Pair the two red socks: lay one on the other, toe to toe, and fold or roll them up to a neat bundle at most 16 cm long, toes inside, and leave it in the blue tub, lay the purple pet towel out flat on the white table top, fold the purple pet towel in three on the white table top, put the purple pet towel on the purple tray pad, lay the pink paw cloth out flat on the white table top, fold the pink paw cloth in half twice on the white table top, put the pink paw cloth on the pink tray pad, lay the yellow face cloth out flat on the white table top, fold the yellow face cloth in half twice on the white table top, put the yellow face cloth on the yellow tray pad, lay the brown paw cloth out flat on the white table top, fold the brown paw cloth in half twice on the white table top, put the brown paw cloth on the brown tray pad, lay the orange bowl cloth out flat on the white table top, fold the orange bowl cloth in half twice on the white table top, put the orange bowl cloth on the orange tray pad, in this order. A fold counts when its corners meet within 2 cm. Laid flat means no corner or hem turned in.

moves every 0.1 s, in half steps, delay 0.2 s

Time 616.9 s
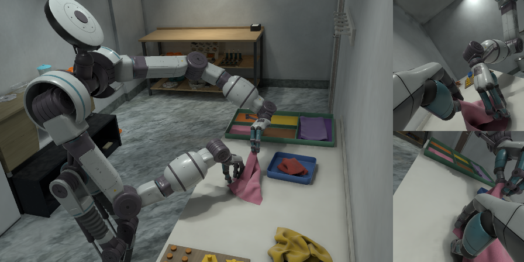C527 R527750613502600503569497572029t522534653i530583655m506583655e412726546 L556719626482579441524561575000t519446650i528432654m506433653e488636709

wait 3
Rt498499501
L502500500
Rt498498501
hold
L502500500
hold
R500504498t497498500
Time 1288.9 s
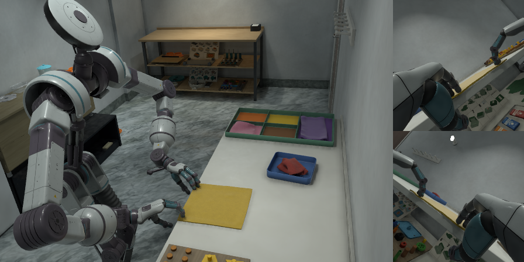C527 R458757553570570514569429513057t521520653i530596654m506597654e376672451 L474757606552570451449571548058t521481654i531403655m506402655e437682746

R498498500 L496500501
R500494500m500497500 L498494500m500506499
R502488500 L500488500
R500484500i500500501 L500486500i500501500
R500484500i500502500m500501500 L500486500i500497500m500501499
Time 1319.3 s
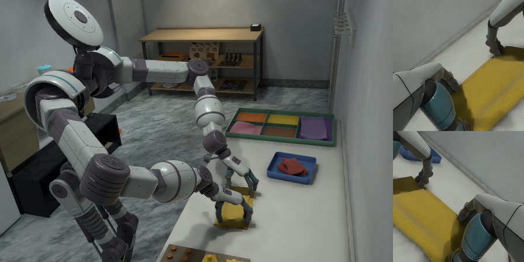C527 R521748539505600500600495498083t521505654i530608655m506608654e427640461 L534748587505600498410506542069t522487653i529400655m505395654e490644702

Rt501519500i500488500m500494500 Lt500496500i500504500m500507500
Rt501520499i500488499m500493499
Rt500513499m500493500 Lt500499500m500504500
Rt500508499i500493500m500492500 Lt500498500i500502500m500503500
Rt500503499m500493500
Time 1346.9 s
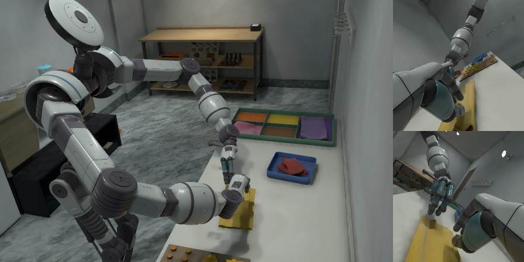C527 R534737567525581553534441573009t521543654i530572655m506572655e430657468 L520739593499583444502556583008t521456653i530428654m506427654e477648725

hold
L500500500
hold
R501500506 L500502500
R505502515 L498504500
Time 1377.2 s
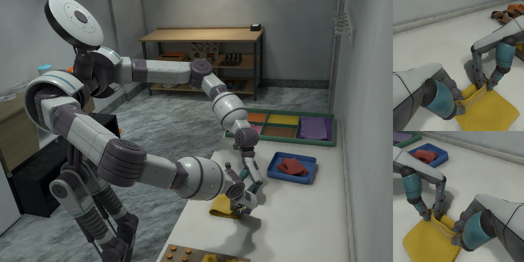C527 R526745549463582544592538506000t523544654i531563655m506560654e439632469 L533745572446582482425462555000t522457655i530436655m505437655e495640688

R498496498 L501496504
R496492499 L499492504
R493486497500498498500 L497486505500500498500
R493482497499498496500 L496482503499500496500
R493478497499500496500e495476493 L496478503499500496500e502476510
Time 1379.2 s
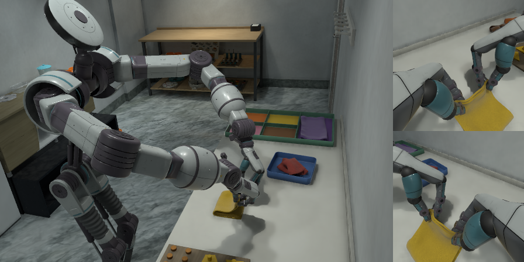C527 R530733548475588541597526505000t523544655i531564655m506560654e437622466 L536733571457588479421475556000t522457655i530436655m505437655e495630692

R499512496501498504500 L502510502503500504500
R499518496501498508500 L502518502503500508500
R500520498501500508500 L502522502503500508500
R500524498501500508500e510516508 L501526504502500510500
R498528498502500510500 L498524502502500510500
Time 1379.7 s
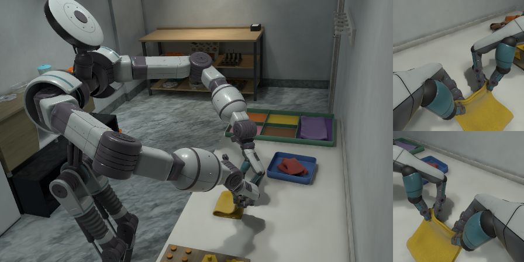C527 R529735548471586542595529506000t523544655i531564655m506560654e437624467 L537735571454586480422471555000t522457655i530436655m505437655e495632691

R498528498502500510500 L499528504504500510500
R498526498503500508500 L500526502503502508500
R497524496503500506500 L500526502503502506500
R495524497501500506500 L496524503503500504500e500510490
R497518496 L499518504
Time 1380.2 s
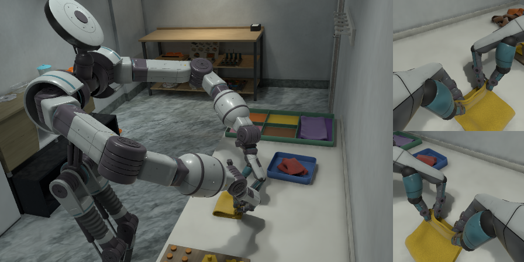C527 R529742548465583544593536507000t523544655i531564655m506560654e439631469 L536743572446583482425463555000t522457655i530436655m505437655e495640687

R498514498 L499512504500500502500
R496512499 L499510504
hold
hold
hold
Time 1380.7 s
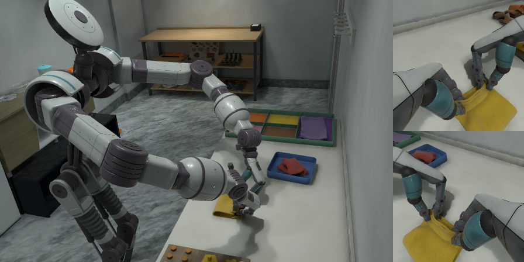C527 R529745548464582544592538506000t523544655i531564655m506560654e440633470 L536745572445582482425462555000t522457655i530436655m505437655e495641686

R497496496 L499496504500500498500
R495490497500498498500e497484496 L497490505499500496500
R492482499497498494500 L495482505499500494500
R490478500497500492500 L491478506499500492500
R486478500496500490500 L489474506498500490500
R484476501496500489500 L487474506498502490500e501464520
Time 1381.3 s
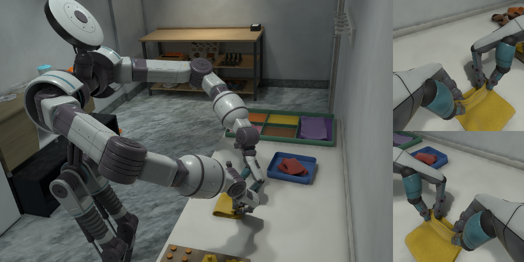C527 R527742549466584543594535506000t523544655i531564655m506560654e439628469 L534742572449584481424466555000t522457655i530436655m505437655e495638689

R480474501496498489500e478478479 L485474507498502488500
R478476502496498487500e469494473 L481476507496500487500
R476478502495500485500e465500472 L479476510495500485500
R472480505495500485500 L476480512495500485500
R472480505495500485500e465506474 L475480510497500484500i499522490
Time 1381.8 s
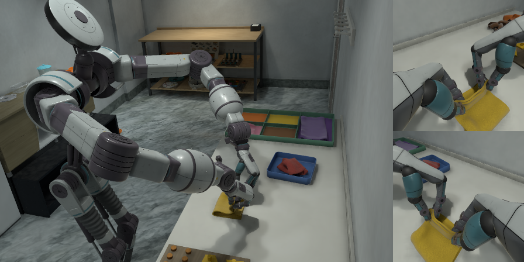C527 R524736549475588540597525505000t523544654i531564655m506560654e435624465 L531736573457588479421475556000t522457655i530436655m505437655e495630693

R472484505495498485500 L473486511497500484500
R470492505495498485500 L471490511495502485500e491496530
R472490505495500485500 L473490511496502487500
R476494504498500488500 L479492510496500489500
R482496503499500492500 L483498507499500492500e490514522
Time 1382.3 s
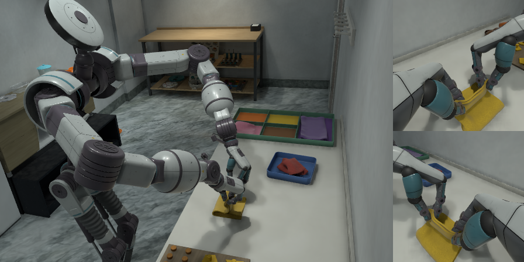C527 R517732551489593536599510505000t523544654i531564655m506560654e424627457 L524732575471593475418490557000t522456655i530435655m505437655e492625702

R490498502 L493500505499500496500
hold
hold
hold
hold
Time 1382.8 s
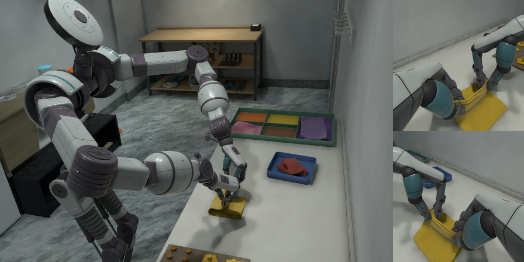C527 R515731552492593536600506504000t523545654i531564655m506560654e421629456 L522732576475593474418494557000t522456655i530436655m505437655e491627705

R503502495500500502500 L504500501500500502500
R509504494501500506500 L510502500501500506500
R517506491502498510500 L518504497504502510500
R523506492502498512500 L526506496504500511500e517462458
R527510489502500514500e536470522 L530508495504500513500e515472459
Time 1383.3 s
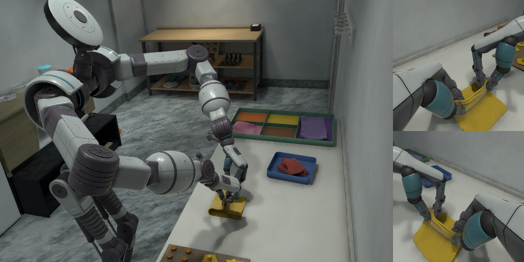C527 R516732552489592537599510505000t523545654i531564655m506560654e424627457 L524732575471592475418490557000t522456655i530436655m505437655e492624702

R525512490505500515500 L528512495507500515500
R525510490505500515500 L526510496507500515500e508510474
R523512492502500514500e530490523 L524512498504500513500
R519518493502500514500 L520518499504500511500
R519518493502500512500 L522518496504500511500
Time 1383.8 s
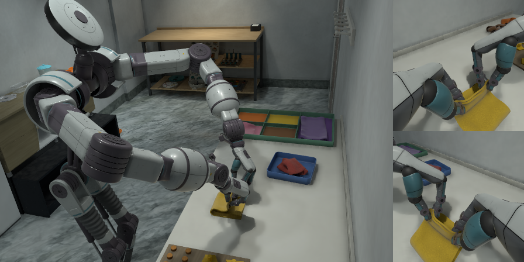C527 R522735550477589540597523505000t523544654i531564655m506560654e433622463 L530735574459589479421477556000t522456655i530436655m505437655e495624694

R515524491502500512500 L518524497504500511500
R515526491502500510500e517522513 L516526497504500511500
R513524492502500510500 L516524499504500510500
R511526492504500510500 L514524500501500508500
R511524494503498508500 L512522500501500508500
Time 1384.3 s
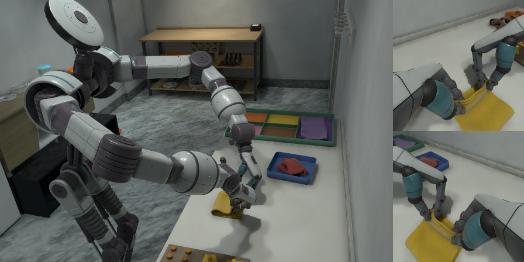C527 R526740549468585542594532506000t523544655i531564655m506560654e437627467 L534740572450585481423467555000t522456655i530436655m505437655e496632689

R507524495501498508500 L510522500503500508500
R505518495501500506500 L506518501503500506500
R503514495501500504500 L504514501
R501508496 L505506503500500502500
L501504504
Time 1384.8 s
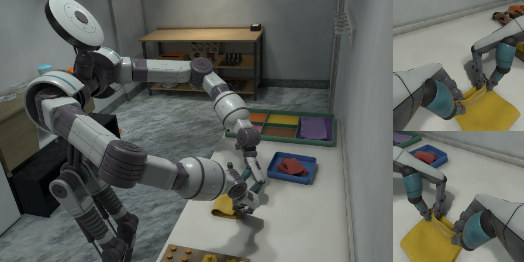C527 R528745548463582544592538507000t523544655i531564655m506560654e439634469 L536745572446582482425463555000t522456655i530436655m505437655e496638686

L501502504
Le501494496
hold
hold
hold
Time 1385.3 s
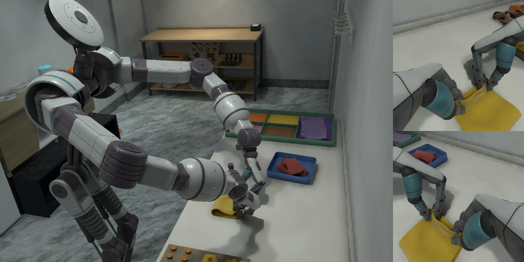C527 R529745548463582544592538507000t523544655i531564655m506560654e439634470 L536745572445582482425462555000t522456655i530436655m505437655e496638685

Rt502534486i497478490m500493496 Lt503464485i499520491m502511494
Rt500522492i498488495m500500498 Lt502477492i499510495m501503497
Rt499506497i499505500m500509500 Lt500493497i500497499m501495499
Rt499499499i499508500m500512501 Lt499500499i501493500m500492500
Rt498499499i499508499m500511501 Lt499501499i501494500m500493500
Rt498498500i499504498m500508501 Lt499501499i501496499m500495500
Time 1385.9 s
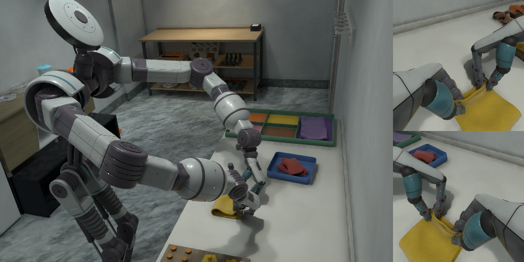C527 R528745548463582544592538507001t523545654i531569656m506565653e439634470 L536745572445582482425462555003t522456654i529431655m506432654e496638685

Rm500502500 Lm500498500
Ri500499500m500499500 Li500500499
Rt500496500i500502500m500502500 Lt500503500i500498500m500498500
L500498500t500504500i500497501m500497500
R500498500
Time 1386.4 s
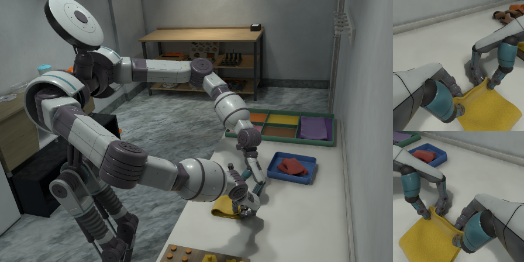C527 R528745548463582544592538507010t521544653i530574654m506573654e439634470 L536745572445582482425462555010t521457653i530427654m506427655e496638685

hold
R502498500t501497500i500503500m500503500 Lt500503500i500498500m500497500
R502498500t501496500i500504500m500504500 L500498500t500503500i500497500m500496500
R502496500t500497500i500503501m500503500 L502494500m500497500
R504494499t500497500i500503501m500503500 L504494497t500503500i500496500m500497500
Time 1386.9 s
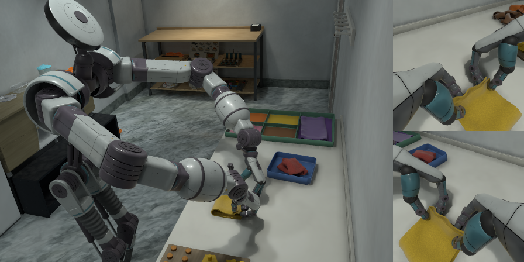C527 R528745548463582544592538507018t521539653i530577654m506577654e439634470 L536745572445582482425462555018t521461653i530423655m506423654e496638685

R506494499i500502500e505492503 L506494497
R506496499 L506496497
R508496497 L508496499
R510498496 L510498498
R511496494 L512498498
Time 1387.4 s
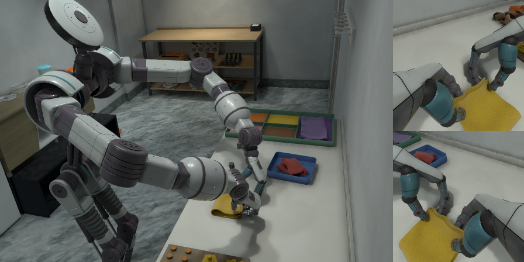C527 R530744547463582544592538507025t521535653i530581654m506581654e440633470 L537743572445582482425462555026t521465653i530419655m506419654e496638685

R513496494 L514498498
R515496493 L516498499
R517496495 L518496497
R519494493 L520492497
R519492491 L520490497
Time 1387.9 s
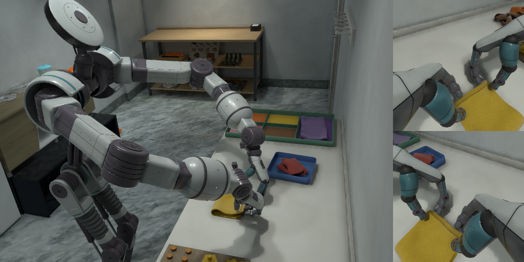C527 R533743546463582544592538507026t521535653i530581654m506581654e441634471 L541743572445582482425462555026t521465653i530418655m506419655e496639683

R518488489 L520486499
R516482487 L520482499
R512476486 L521476502
R509474484e499482496 L516474507e502482502
R505474485 L512474512
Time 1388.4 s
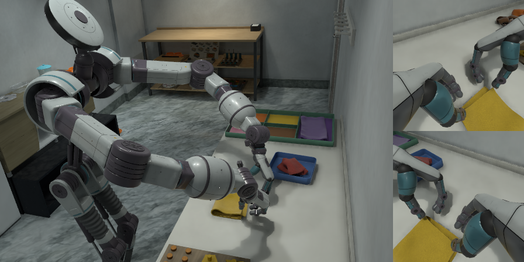C527 R538739543463582544592538507026t521535653i530581654m506581654e441634472 L546739571445582482425462555026t521465653i530418655m506419655e496639681

R502476487 L508478511
R499484492 L505486507
L503492504
hold
L500500500
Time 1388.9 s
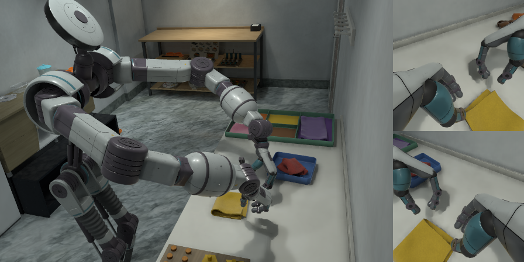C527 R538734540463582544592538507026t521535653i530581654m506581654e440630470 L548734573445582482425462555026t521465653i530418655m506419655e496635683

hold
hold
hold
R500500500 L498500500
hold
hold
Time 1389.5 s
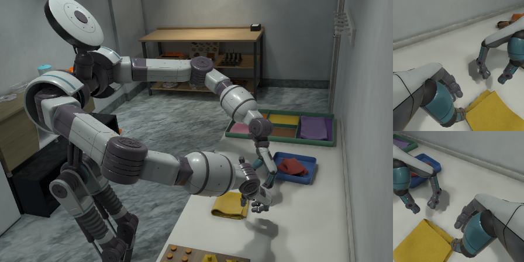C527 R538734540463582544592538507026t521535653i530581654m506581654e440631470 L548733573445582482425462555026t521465653i530418655m506419655e496635683

hold
R498500500498500498500t500499500i500501500m500501500 L502498498499504496500i500501500
R496498501493498497500t500498500i500502500 L502498498498510490500t500499500
R494498503491498493500m500502500 L501496496497514484500m500501500
R493498505488498492500t500498500 L503496495497516480500i500502500
R489500504486496492500t500497500i500502500m500502500 L503496495494518479500t501497499i500503499
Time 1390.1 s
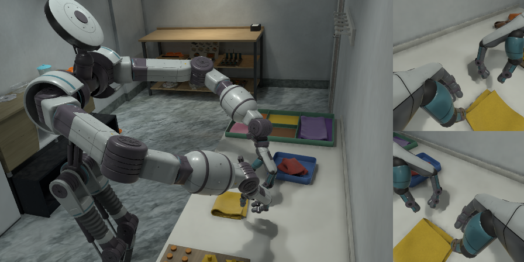C527 R538734540465584540593536506028t521534653i530583654m506582654e440628470 L549733573450585485427467560025t521464653i530419655m506419654e496635684

R487498506484496493500t500498500 L501498494494520477500t500499500i500502500m500501500
R485500507484496491500t500497500i500503500m500503500 L499500492494522475500t500498500i500502500e498496511
R483498507484496491500t500499500i500501500m500502500e500474500 L498496488494522475500t501494499i499504499m500502499
R481500505484496491500t500497500i500503500m500503500 L498496488494520477500t500499500i499500500m500502500
R481502507484496491500t500498500i500501500m500501500e497490496 L496502489496520476500t500498499i500503499
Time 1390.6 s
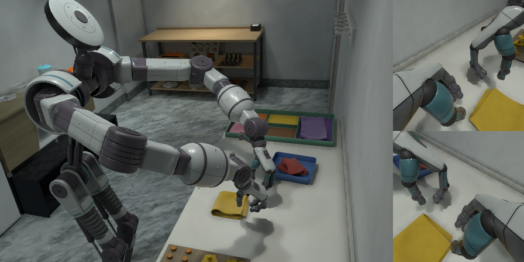C527 R535734541471592528596529505035t521531653i530585654m506586654e441621470 L550732571467594488434486574019t522462653i530423654m506421654e496634686

R481500509484494491500t501496500i500503500m500503500 L496500487496522474500t499503501i500499501m500500501
R479500508484494493500t501498500i500501500m500501500e493500493 L496498487494522475500t500500501i500501500m500500499
R477500508484496493500t500497500i500504500m500504500 L494498487494520477500t501493499i500504499m500502499
R475502508484496491500t500499500i500502500m500501500 L494500487494520477500t500499500i500501500m500502500
R473502509484496491500t500497500i500504500m500504500 L493500485494522475500t500498499i500502499m500501500
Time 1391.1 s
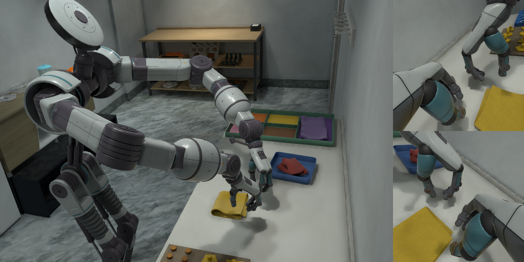C527 R530734543478597513597522505041t521527653i530588654m505589654e439619469 L550733568486598488448503585016t522460653i530425654m506422654e495635689

R475502508486496490500t500498500i500501500m500501500e498492498 L493500485494522475500t500496499i500503500m500502500
R475502510486496490500t500496500i500503500m500504500 L491500485492520477500t500502500i500498500m500499500
R473500511488498490500t500498500i500501500m500501500 L491502485491520481500t500498500i500501500m500501500
R468502512492500487500t500495500i500504500m500504500 L491506485483520487500t499504502i500498501
R466500514497504482500t500499500i500501500m500501500 L491506481477520494500t500500501i500501500m500501500
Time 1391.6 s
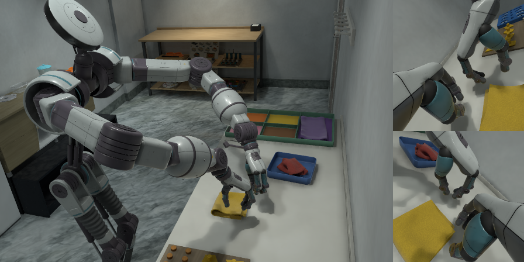C527 R523735544487599500599513506049t521524653i530593654m505593654e438618468 L548733563505598483468518593012t522457652i530426654m506424654e494640691

R462502517501504482500t500496500i500504500m500504500 L491510481473520497500t501491497i500506498m500503499
R458502517501504482500t500499500i500501500m500501500e470534477 L491512481473520497500t500499500i500501500m500502500
R457504520500504480500t500496500i500504500m500504500 L488516478473520497500t500497499i500501500m500501500
R457504522500506480500t500499500i500501500m500501500 L485516474473520497500t500495499i500502500m500501500
R457506522501506482500t500496500i500504500m500504500e480540487 L483520473471520497500t499502501i500499501m500501501
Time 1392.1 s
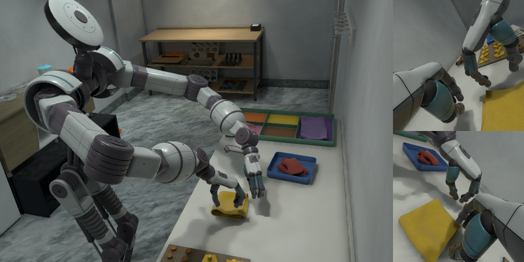C527 R514734549504600499600496502056t521520653i530596654m505596655e430627462 L546735557504592461486539591007t522455652i530428654m506426654e484667694

R463506521501504482500t500499500i500501500m500501500 L485522472473518497500t500499500i500501500m500501500
R469514522499504484500t500495500i500504500m500504500 L482530469477516498500t499505502i500498501m500500501e466572455
R477522518500504488500t500494500i500506500m500505500 L484530464481512497500m500501500
R482540515i500505500 L484538464
R488558510e506538513 L483546471
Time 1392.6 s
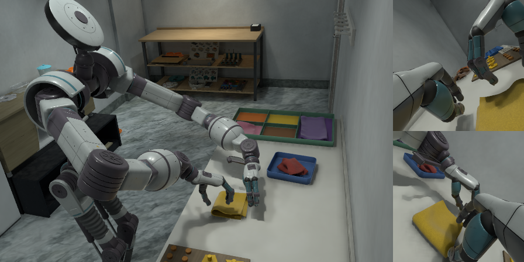C527 R506737554519598499598481498066t521515653i530601654m505601655e427637460 L541740549500582442501558582008t521456653i530428654m506427655e475688685

R499550504 L489536482
R508534501 L495524495
R506518497 L494514503
R502506500 L492504503
L492500503
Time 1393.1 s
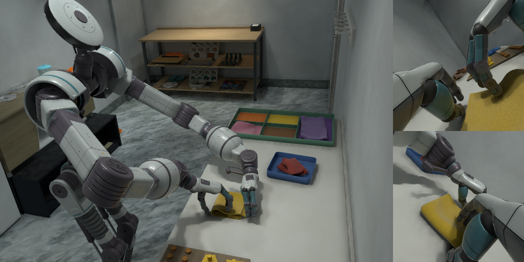C527 R505747555519598499598481498071t521512653i530604654m505604655e428644463 L539748545499581441502559581007t521456653i530428655m506428654e472694679

L492502501
L494500501
L492500501t501501500
L492500503
L492500501
